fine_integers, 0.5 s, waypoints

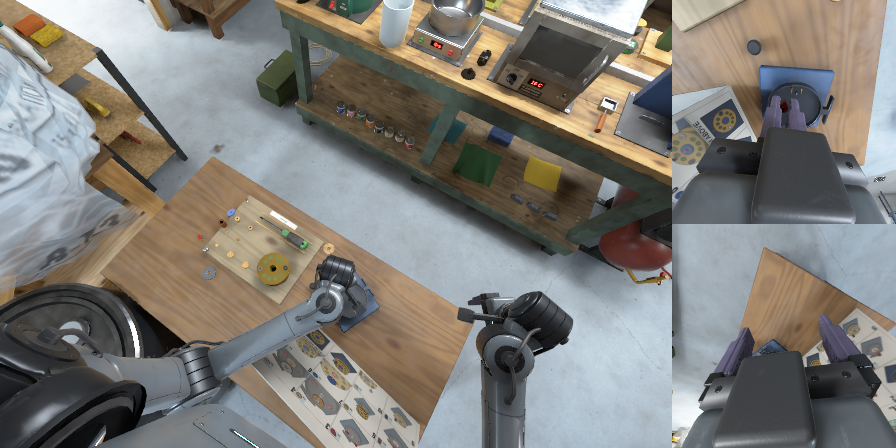R 401 -245 252, 0 0 -100, -86 -52 0, 94. L 342 95 102, 0 0 -100, 82 -57 0, 13. Base. Camera 210 27 965, 33 18 -93, 47 -88 0
40130,-24545,25210,27338,-15466,-12,9400,34188,9535,10175,-27794,-14552,6,1272,0,0,0

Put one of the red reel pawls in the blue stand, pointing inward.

40117,-24543,25209,27344,-15470,-17,9400,32909,2536,8403,-26969,-16175,-39,0,-11,1,0
